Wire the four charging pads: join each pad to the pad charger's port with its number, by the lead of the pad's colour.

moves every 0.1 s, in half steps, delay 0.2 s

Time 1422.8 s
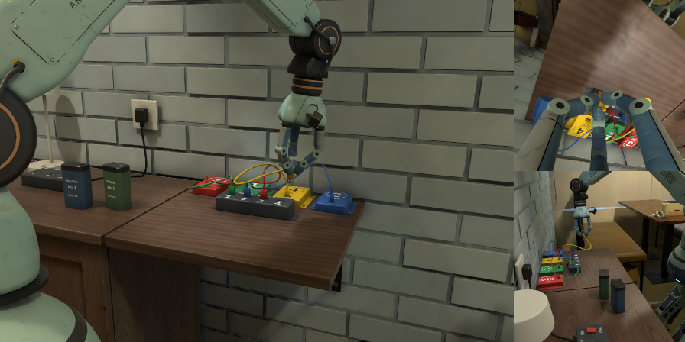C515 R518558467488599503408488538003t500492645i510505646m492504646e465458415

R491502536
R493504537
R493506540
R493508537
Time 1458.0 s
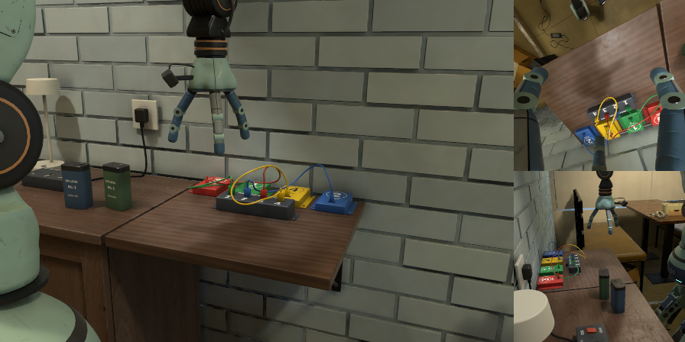C515 R479542455500600501477499597142t500418647i571541647m429541647e434436395

done
